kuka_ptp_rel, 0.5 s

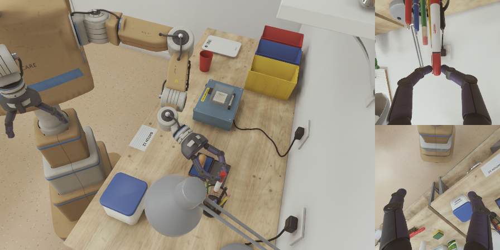R joints 128 -12 -94 90 -77 37 106, 283 23 1176, 0 0 -100, 0 100 0, 126, tips 0 -74 146, 0 74 147. L joints 89 60 -116 97 8 -58 15, 607 487 1122, 89 38 -25, -39 92 1, 15, tips 0 13 146, 0 -18 146. Torso joints 605. Camera 885 213 1779, -57 30 -77, 40 91 6

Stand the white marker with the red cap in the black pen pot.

R: PTP_REL {A1 0.10, A2 -0.02, A3 0.05, A4 -0.07, A5 -0.06, A6 0.10, A7 -0.03}
L: PTP_REL {A1 -9.77, A2 -7.05, A3 -5.81, A4 -10.10, A5 15.48, A6 1.62, A7 -1.88}
L: GRIP(0.0)
